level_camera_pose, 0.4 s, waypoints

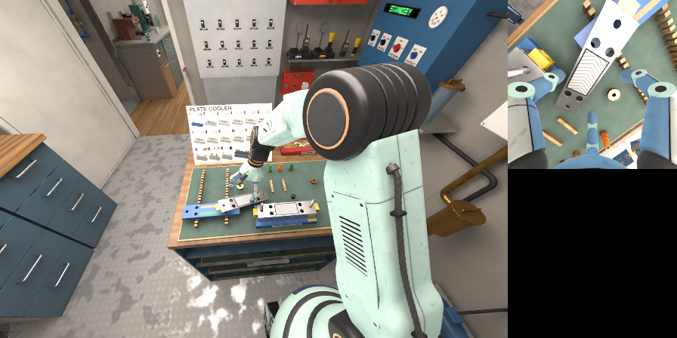R -32 584 400, -24 96 -12, -45 0 89, 92, tips 0 -54 146, 47 27 146, -47 27 147. Base. Head -5 49. Camera 680, 0 75 66, 100 0 0
R492646350476596488455500589092t500500500i500500500m500500500 B500500500 E500500

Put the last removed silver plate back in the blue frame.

R489658348476596488455500589092m499500500
